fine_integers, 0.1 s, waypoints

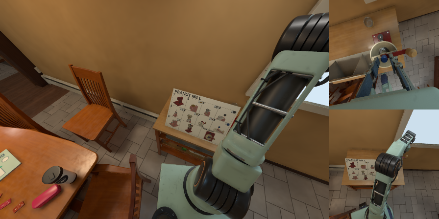R 450 -381 289, 0 -1 -100, -31 -95 0, 36. Base. Head 5 52. Camera -5 142 764, 61 5 -79, 9 -100 0
44960,-38146,28875,30972,-4941,51,3577,0,0,0,882,9069

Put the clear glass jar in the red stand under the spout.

44960,-38146,29875,31038,-4998,0,3577,-8,-7,-1,952,9076
